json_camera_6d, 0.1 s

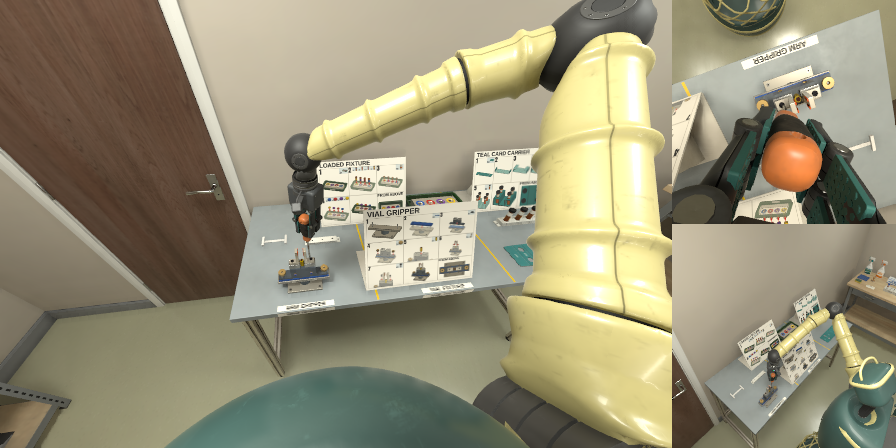R -84 7 668, -4 73 69, -88 -35 31, 30. Camera 751, 0 -73 -68
{"arm": {"position": [-0.084, 0.007, 0.668], "rotation": [-0.468, 0.591, -0.657, -0.882, -0.349, 0.315], "gripper": 0.030}}

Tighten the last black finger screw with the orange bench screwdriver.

{"arm": {"position": [-0.082, 0.011, 0.671], "rotation": [-0.468, 0.591, -0.657, -0.883, -0.346, 0.318], "gripper": 0.021}}
